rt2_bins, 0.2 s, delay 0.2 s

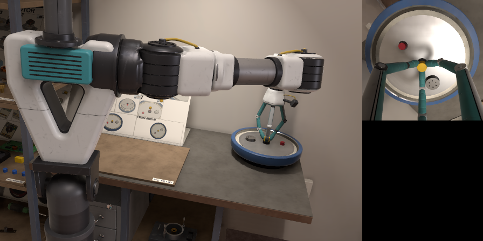R 527 -610 82, 0 0 -100, -26 97 0, 16, tips 0 -15 199, 12 6 199, -12 6 199. Base. Camera -708 -255 633, 92 -1 -38, 2 -100 8

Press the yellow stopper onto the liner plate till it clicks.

0 128 128 129 128 128 128 251 128 126 129 130 130 129 126 130 129 128 128 128
